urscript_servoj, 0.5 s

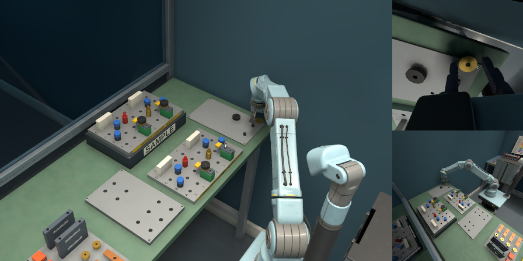R joints 54 51 3 66 -22 61 -5, 471 -546 885, 9 -18 -98, -87 -49 1, 42. Torso joints 449. Base. Camera -135 823 2070, 42 -63 -66, -81 -58 4
servoj([0.9401, 0.8906, 0.0535, 1.1507, -0.3926, 1.0620, -0.0802])
rq_move(107)
set_torso([0.449])
set_base([0.000, 0.000, 0.0000])

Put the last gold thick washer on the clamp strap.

servoj([0.9413, 0.8943, 0.0535, 1.1586, -0.3890, 1.0482, -0.0760])
rq_move(166)
